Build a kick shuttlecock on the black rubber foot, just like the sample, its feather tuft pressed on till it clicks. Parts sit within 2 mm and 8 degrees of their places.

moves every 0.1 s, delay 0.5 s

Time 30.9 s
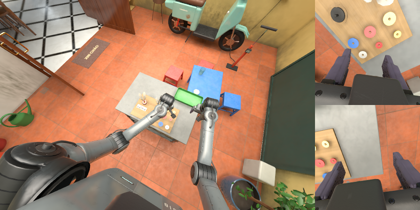C569 R577698303500600500589500454094e551643217 L514699311498600499595502531062e447648253

R500520500e500520500 L500519500e499520500
R500520500e500520500 L500520500e499520500
R500520500e500520500 L500521500e500520500
R500519500e500520500 L500519500e500520500
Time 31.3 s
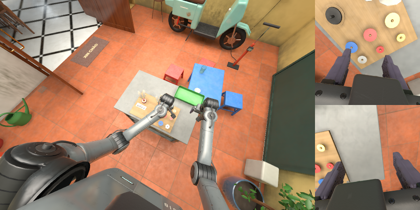C569 R579699307500600500590500455094e554645221 L516700314498600499595502532062e449650255

R500520500e500520500 L500519500e499520500
R500518500e500520500 L500518500e499520501
R500513500e500520500 L500514500e499520502
R500507500 L500507500
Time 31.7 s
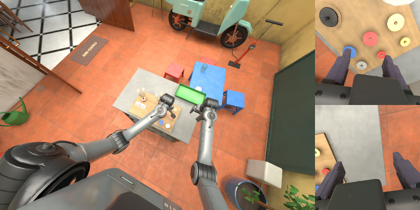C568 R574693309500600500589500454094e548637223 L511694317498600499595502531062e444643259

hold
hold
L500501500
hold
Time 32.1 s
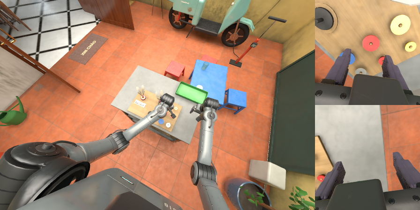C569 R577694304500600500589500455094e551639218 L514695311498600499595502532062e447645253

hold
L501502500
L501504501
R500500500 L501507501
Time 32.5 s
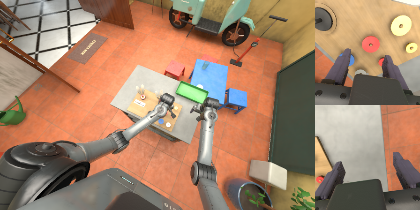C569 R576696302500600500589500454094e550643216 L513697310498600499595502531062e446649253

L501509502
L501511502
L502512503
L502513502
L502513502
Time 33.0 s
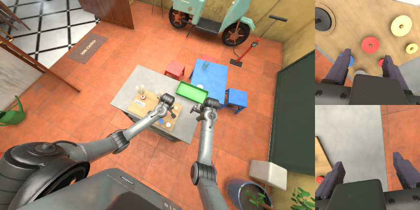C569 R576696302500600500589500454094e550643216 L513698310498600499595502531062e446648253

L502513501
L501513501
L500512501
L500511500
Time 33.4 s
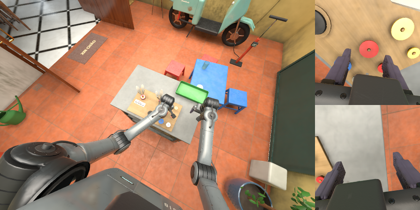C569 R576696302500600500589500454094e550643216 L514703311498600499595502531062e448648252

L500509500
L500507500
L500505500
hold
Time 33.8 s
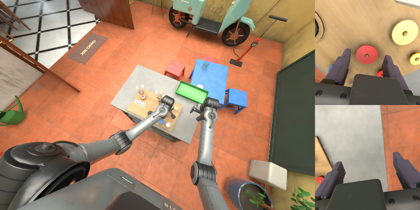C569 R576696302500600500589500454094e550643216 L514709312498600499595502531062e450648252

hold
L500500500501500500495
hold
L499499500500500500500
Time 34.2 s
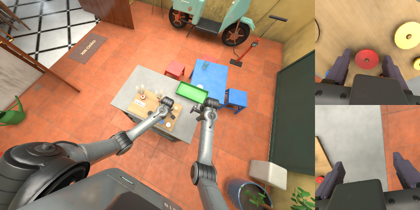C569 R576696302500600500589500454094e550643216 L514712312498600499595502531062e451648251

hold
L500500500500500500495
hold
L500500500500500500495
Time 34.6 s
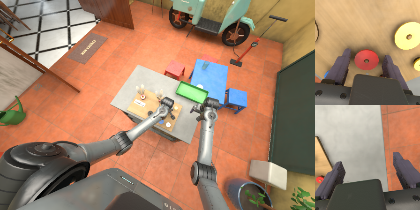C569 R576696302500600500589500454094e550643216 L514713312498600500595502531062e451648251

hold
L500500500500500500495
hold
L500500500500500500495
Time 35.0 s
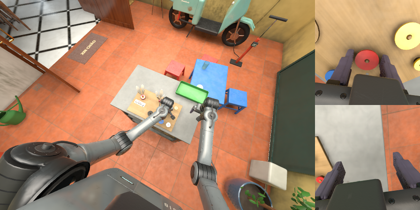C569 R576696302500600500589500454094e550643216 L514713312498600500595502531052e450648251

hold
hold
hold
hold
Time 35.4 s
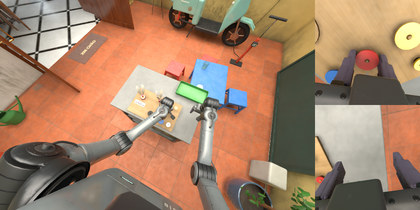C569 R576696302500600500589500454094e550643216 L514713312498600500595502531043e450648251

L501498500
L501496500
L500494500
L500493500
L500493500
L499492500
L497490500
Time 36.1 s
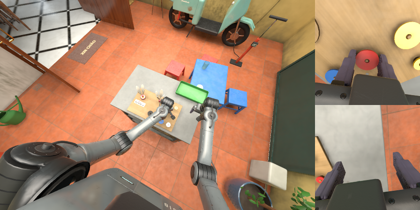C569 R576696302500600500589500454094e550643216 L514712312498600500595502531043e450648251

L495489500
L490491500
L486493500
L483496499
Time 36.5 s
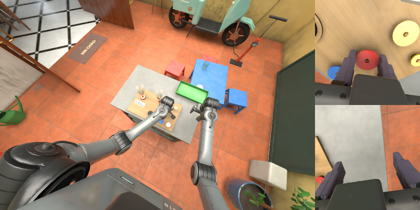C569 R576696302500600500589500454094e550643216 L514708312498600500595502531043e449648252

L482498500
L481499499
L482499498
L482501499
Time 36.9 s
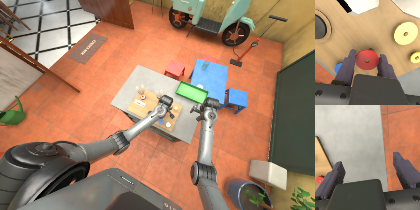C569 R576696302500600500589500454094e550643216 L511705312498600500595502531043e447649251

L482501500
L482501500
L482500499
L483500499
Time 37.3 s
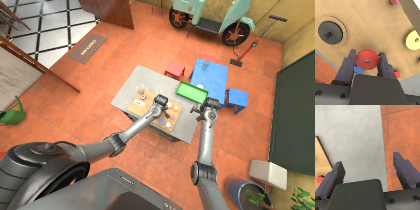C569 R576696302500600500589500454094e550643216 L503703311498600500595502531043e441650249

L483501499
L484501499
L486501500
L487501500
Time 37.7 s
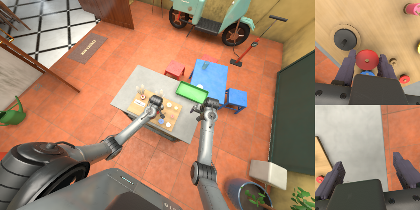C569 R576696302500600500589500454094e550643216 L495704311498600500595502531043e436651246

L489502500
L492503500
L495504500
L498503500
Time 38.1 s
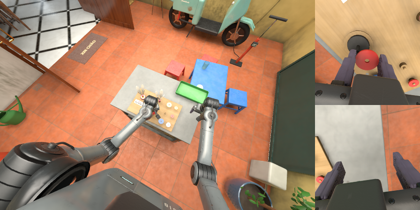C569 R576696302500600500589500454094e550643216 L488704311498600500595502531043e432652242

hold
hold
hold
L500501500
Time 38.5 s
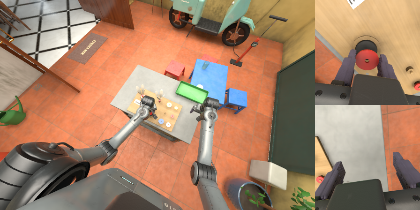C569 R576696302500600500589500454094e550643216 L483705311498600500595502531043e430652240

L500503501
L500503501
L500503500
L500503500
L500503500
L500503500
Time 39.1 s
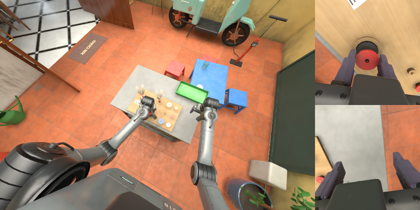C569 R576696302500600500589500454094e550643216 L483706311498600500595502531043e430652240

L500504500
L500500500
hold
hold
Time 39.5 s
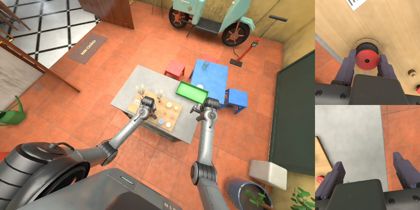C569 R576696302500600500589500454094e550643216 L483707311498600500595502531043e430652239

hold
hold
hold
hold
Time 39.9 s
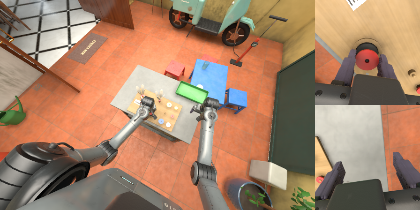C569 R576696302500600500589500454094e550643216 L483707311498600500595502531043e430652239

hold
hold
L500501500
L500502500
L500503500
L500505500
L500500500
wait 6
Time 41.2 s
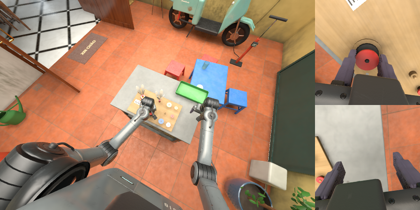C569 R576696302500600500589500454094e550643216 L483708311498600500595502531043e431652239

L500500499
hold
L500501500
L500502500
L501503500
L500503500
L500503500
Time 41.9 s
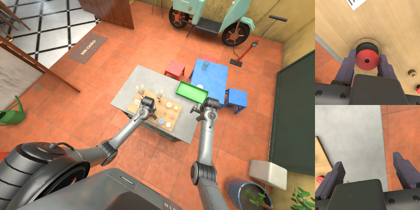C569 R576696302500600500589500454094e550643216 L483707311498600500595502531043e430652239

L500504500
L500505500
L500504500
L500504500
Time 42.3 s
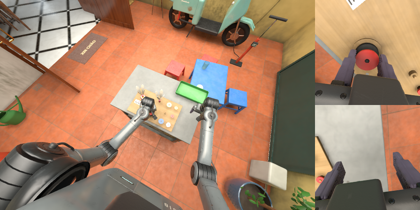C569 R576696302500600500589500454094e550643216 L483709311498600500595502531043e431652239

L500504500
hold
L500501499
hold
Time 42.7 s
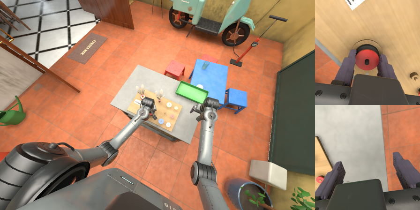C569 R576696302500600500589500454094e550643216 L483710311498600500595502531043e431652239

hold
L500500500500500500514
L500500500500500500512
hold
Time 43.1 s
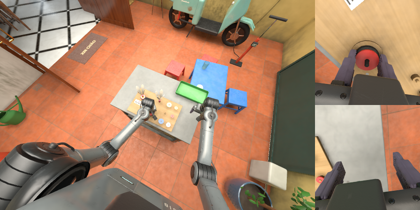C569 R576696302500600500589500454094e550643216 L483712311498600500595502531043e431652239

hold
hold
L500497500
L500493500
L500488500
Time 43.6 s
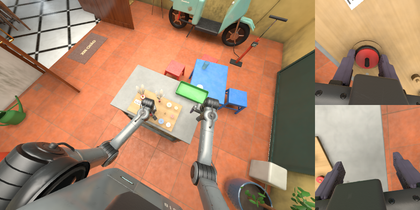C569 R576696302500600500589500454094e550643216 L483712311498600500595502531054e431652239

L500484501
L500487501
hold
hold
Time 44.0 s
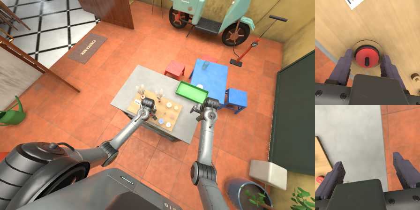C569 R576696302500600500589500454094e550643216 L483711311498600500595502531055e431652239

L504499497
L509497494
L514496491
L516497490
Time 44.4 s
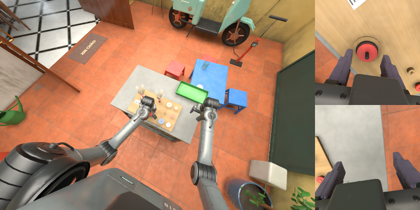C569 R576696302500600500589500454094e550643216 L483705311498600500595502531055e430652240

L518498488
L520500486
L522500485
L523500484
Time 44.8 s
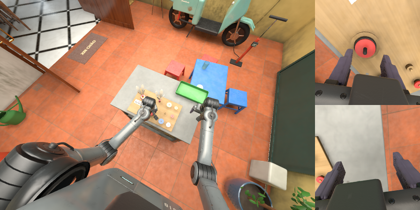C569 R576696302500600500589500454094e550643216 L486704309498600500595502531055e430652240

L524500484
L525500484
L524500484
L523500484
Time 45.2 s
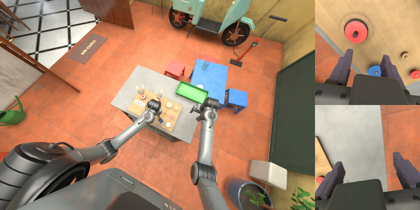C569 R576696302500600500589500454094e550643216 L494704303498600500595502531055e431652241

L522500484
L522501485
L520503488
L517505490499500500503
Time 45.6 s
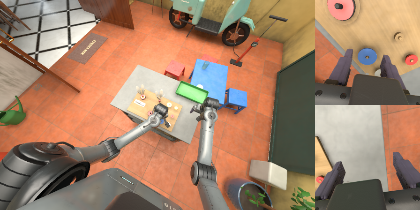C569 R576696302500600500589500454094e550643216 L505704296498600500595502531055e434652243

L513506492
L510507495
L505505498
L501502500501500500496
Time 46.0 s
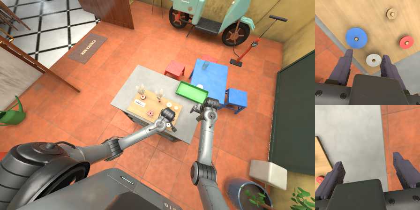C569 R576696302500600500589500454094e550643216 L515704289498600500595502531055e438651244

L499500500
hold
L500500500499500500506
hold
